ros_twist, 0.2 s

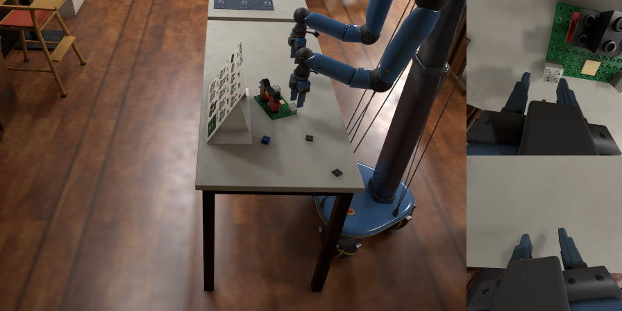R 396 -316 97, 0 0 -100, 25 -97 0, 46. L 427 22 75, 1 0 -100, 38 -92 0, 46. Base. Camera 777 1619 1203, -4 -74 -67, -100 2 4

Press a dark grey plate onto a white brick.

right_twist: {linear: {x: 0.000, y: 0.000, z: 0.000}, angular: {x: 0.00, y: 0.00, z: 0.00}}
right_gripper: {position: 0.046}
left_twist: {linear: {x: -0.076, y: 0.161, z: 0.049}, angular: {x: 0.01, y: 0.00, z: -0.16}}
left_gripper: {position: 0.050}
cmd_vel: {linear: {x: 0.000, y: 0.000}, angular: {z: 0.00}}
